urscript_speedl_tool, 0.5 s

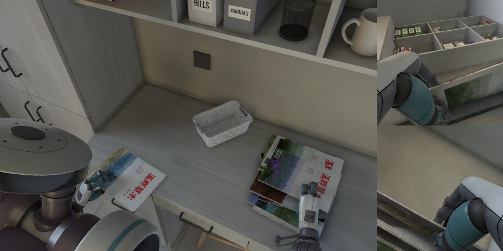R 396 1076 597, 28 48 83, 15 -88 46, 13, tips 21 40 153, 30 71 155, 6 75 154. L -397 1137 714, 83 4 55, -4 100 -2, 12, tips 22 -40 153, 30 -72 155, 6 -74 154. Camera 1141, -4 75 66, 100 5 0

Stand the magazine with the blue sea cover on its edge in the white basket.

speedl(in_tool([0.000, 0.000, 0.000, 0.00, 0.00, 0.00]), a=5) # right
rq_move(238) # right
set_thumb([0.001, -0.003, 0.000]) # right
set_index([0.000, -0.003, -0.001]) # right
set_middle([0.000, -0.016, 0.000]) # right
speedl(in_tool([0.000, 0.000, 0.000, 0.00, 0.00, 0.00]), a=5) # left
rq_move(255) # left
set_thumb([0.000, -0.013, 0.000]) # left
set_index([0.000, 0.006, -0.002]) # left
set_middle([0.000, 0.016, 0.000]) # left
